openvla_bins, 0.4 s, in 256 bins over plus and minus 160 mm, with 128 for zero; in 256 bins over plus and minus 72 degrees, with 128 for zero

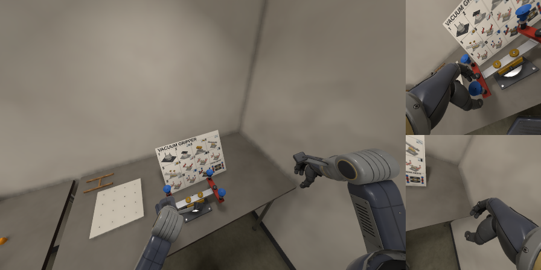R 366 161 503, 0 79 61, 33 -58 75, 44, tips 15 18 124, 24 76 125, 6 76 125, -10 40 66, -22 39 59. L -128 342 585, 0 79 61, 40 56 -72, 57, tips 14 -11 125, 24 -82 125, 6 -82 126, -10 -40 63, -21 -38 58. Base. Camera 802, 0 -79 -61

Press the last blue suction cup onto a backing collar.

128 128 128 128 128 128 117 128 128 128 128 128 128 128 128 128 128 128 128 128 128 128 129 112 109 128 128 128 151 128 128 128 128 128 128 128 128 128 128 128 130 128 128 129 128 128 128
